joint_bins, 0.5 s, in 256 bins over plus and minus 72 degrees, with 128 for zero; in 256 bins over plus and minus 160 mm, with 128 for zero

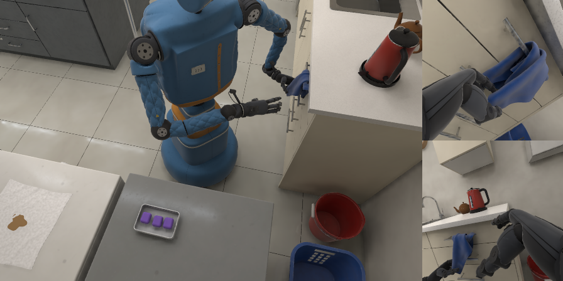R joints 43 15 -76 102 -144 15 -123, 360 196 878, -30 83 -48, 78 50 38, 96, tips 16 -11 122, 29 103 125, 6 105 124, -18 105 121. L joints 6 58 -95 65 99 92 80, 255 496 667, 86 -50 -9, -50 -87 0, 17, tips 17 -23 123, 26 -70 125, 6 -43 73, -13 -41 63. Torso joints 321. Camera 939 -480 1888, -45 28 -85, 54 84 -1

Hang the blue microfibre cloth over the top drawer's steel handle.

128 128 128 128 128 128 128 255 128 128 128 128 128 128 128 128 128 128 128 128 125 128 128 125 128 131 132 61 127 129 128 128 128 128 128 128 128 128 128 129 128
